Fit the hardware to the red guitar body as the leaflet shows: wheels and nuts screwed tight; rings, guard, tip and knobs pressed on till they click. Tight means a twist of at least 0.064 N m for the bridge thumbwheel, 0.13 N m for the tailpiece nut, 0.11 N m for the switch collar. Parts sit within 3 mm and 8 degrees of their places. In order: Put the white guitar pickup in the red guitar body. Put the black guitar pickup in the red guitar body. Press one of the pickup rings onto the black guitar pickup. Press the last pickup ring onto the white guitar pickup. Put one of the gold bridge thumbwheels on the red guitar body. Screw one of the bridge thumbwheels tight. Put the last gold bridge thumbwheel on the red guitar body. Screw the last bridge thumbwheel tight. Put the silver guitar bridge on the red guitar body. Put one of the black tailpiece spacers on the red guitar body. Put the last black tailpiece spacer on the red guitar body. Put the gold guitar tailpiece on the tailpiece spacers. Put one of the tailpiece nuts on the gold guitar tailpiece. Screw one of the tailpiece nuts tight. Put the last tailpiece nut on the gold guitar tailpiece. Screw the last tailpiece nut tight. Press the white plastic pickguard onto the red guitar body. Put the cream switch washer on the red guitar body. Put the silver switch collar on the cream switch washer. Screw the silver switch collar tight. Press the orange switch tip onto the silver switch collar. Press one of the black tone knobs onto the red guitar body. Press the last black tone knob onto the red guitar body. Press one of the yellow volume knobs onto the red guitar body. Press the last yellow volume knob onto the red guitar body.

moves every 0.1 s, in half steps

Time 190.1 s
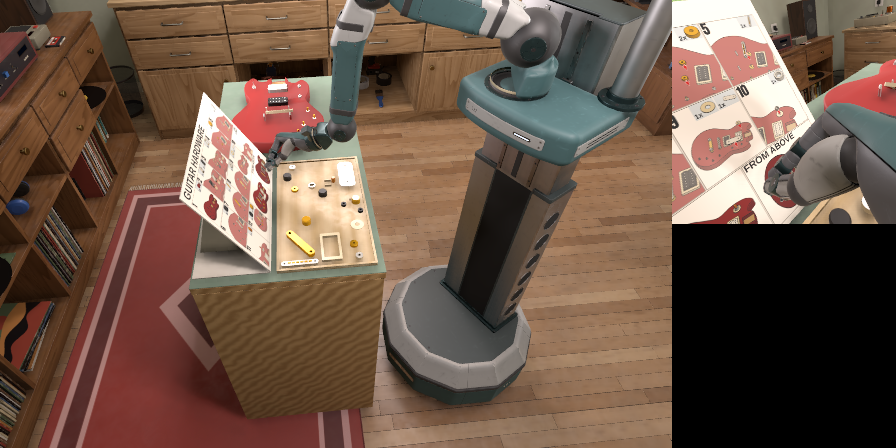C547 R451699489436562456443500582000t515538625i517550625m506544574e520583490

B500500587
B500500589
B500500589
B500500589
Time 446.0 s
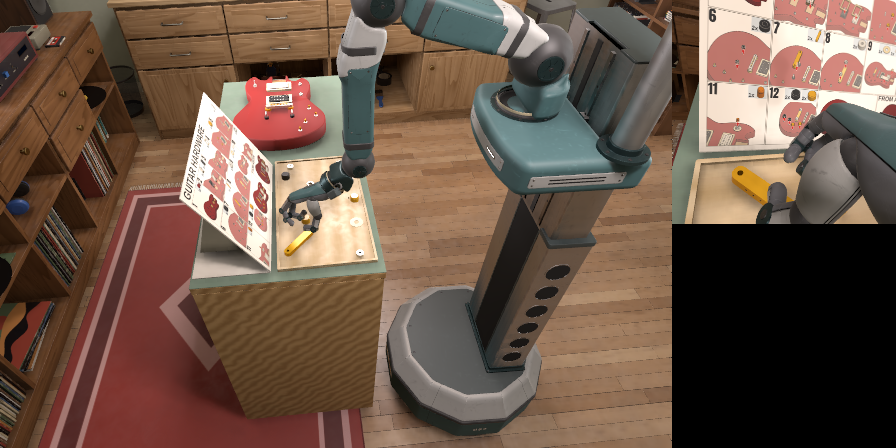C547 R474709439478589460412500547015t517526606i517567607m506543574e519575450

Rt500499501
Ri500501500
B493500499
B480500499
B463500500
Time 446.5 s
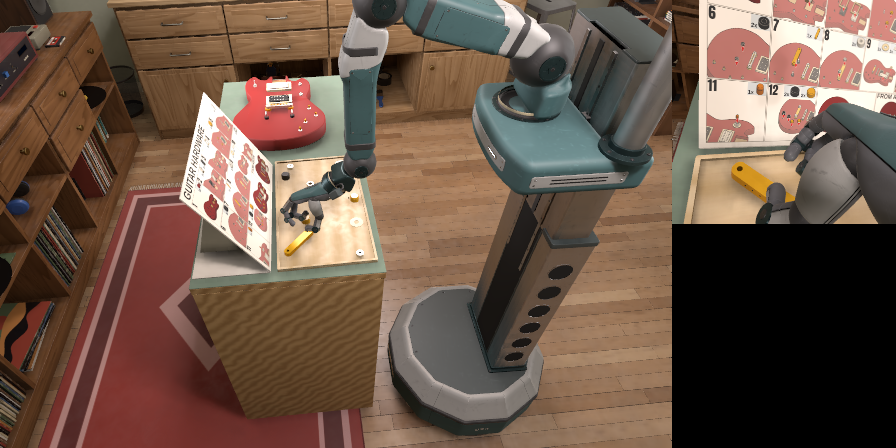C547 R476709440479589460412500547016t517525607i517569608m506543574e523575450

B451500500
B445500500
B447500500
R499502499 B454500500
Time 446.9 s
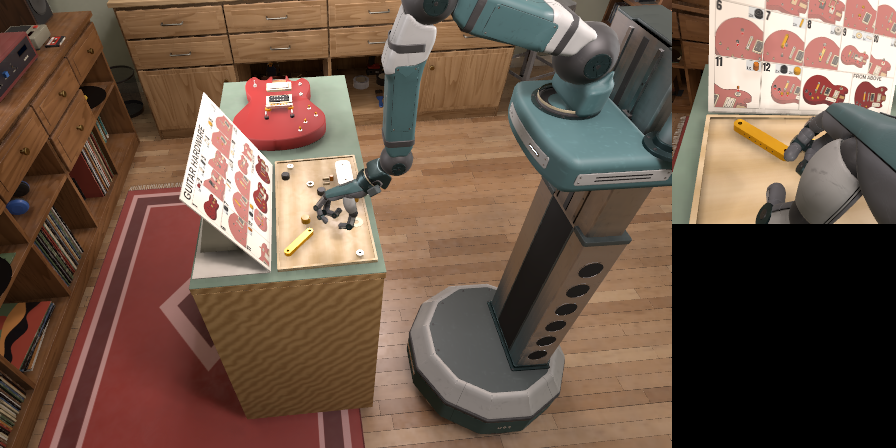C547 R498708441478589460412500547017t517525607i517569608m506543574e544575451

B468500500
B485500500
B496500504
B501500512
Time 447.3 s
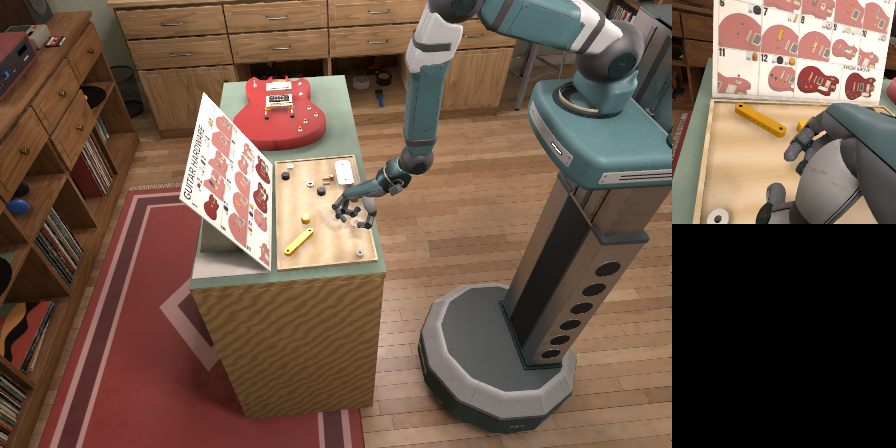C547 R507708441478589460412500547017t517525607i517569608m506543574e552576451

B501500523
B500500533
B500500542
R499500499 B500500551
